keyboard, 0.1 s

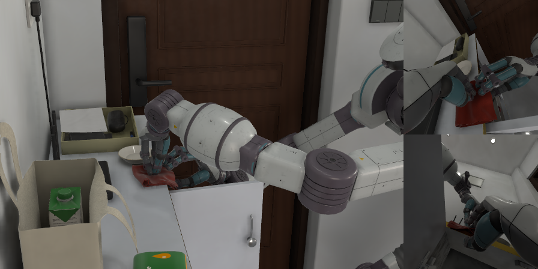R -79 728 1494, -85 10 -51, -8 -100 -5, 38, tips 21 28 153, 30 86 155, 6 86 155. L -122 703 1473, 0 100 1, 48 1 -88, 0, tips 19 -57 151, 30 -64 154, 6 -64 153. Camera 1679, 1 37 93, 100 -1 0

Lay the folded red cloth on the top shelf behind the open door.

R> r2 x8 thumb 0 1 0 index 0 -2 0 middle 0 -2 0 L> d1 r1 s1
